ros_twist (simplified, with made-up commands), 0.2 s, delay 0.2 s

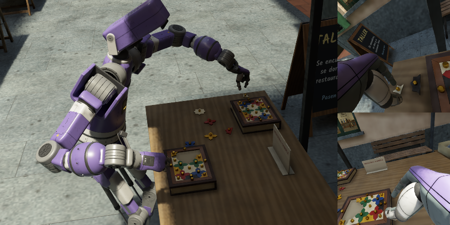R 336 -346 213, -5 71 -71, 100 6 0, 15, tips 15 26 124, 15 68 125, 6 44 74, -10 40 66. L 498 511 85, 0 -1 -100, -60 -80 1, 13, tips 15 -27 125, 15 -66 125, 6 -44 74, -10 -40 66. Base. Camera 798 -1457 1135, -30 80 -51, 95 30 -9

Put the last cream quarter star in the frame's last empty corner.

right_twist: {linear: {x: 0.000, y: 0.000, z: 0.000}, angular: {x: 0.00, y: 0.00, z: 0.00}}
right_gripper: {position: 0.014}
right_thumb: {thumb_x: 0.000, thumb_y: 0.000, thumb_z: 0.000}
right_index: {index_x: 0.000, index_y: 0.000, index_z: 0.000}
right_middle: {middle_x: 0.000, middle_y: 0.000, middle_z: 0.000}
right_ring: {ring_x: 0.000, ring_y: 0.000, ring_z: 0.000}
left_twist: {linear: {x: 0.015, y: 0.058, z: -0.060}, angular: {x: -0.01, y: -0.02, z: 0.12}}
left_gripper: {position: 0.013}
left_thumb: {thumb_x: 0.000, thumb_y: 0.000, thumb_z: 0.000}
left_index: {index_x: 0.000, index_y: 0.000, index_z: 0.000}
left_middle: {middle_x: 0.000, middle_y: 0.000, middle_z: 0.000}
left_ring: {ring_x: 0.000, ring_y: 0.000, ring_z: 0.000}
cmd_vel: {linear: {x: 0.000, y: 0.000}, angular: {z: 0.00}}
